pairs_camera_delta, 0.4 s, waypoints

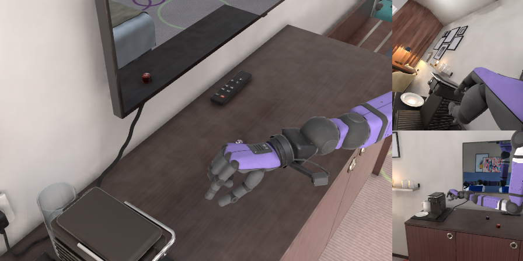R 38 122 808, -63 75 19, -69 -43 -59, 7, tips 16 27 121, 16 63 122, 6 36 85, -9 31 77, -18 32 69. Camera 1779, 0 -75 -66

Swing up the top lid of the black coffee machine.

position x=-5 y=+27 z=-92 rotation rx=-9.2 ry=+1.7 rz=+12.3 grip=+5 thumb thumb_x=-1 thumb_y=-2 thumb_z=+2 index index_x=-1 index_y=+8 index_z=+1 middle middle_x=+0 middle_y=+0 middle_z=+1 ring ring_x=+0 ring_y=+0 ring_z=+1 little little_x=+0 little_y=-1 little_z=+1
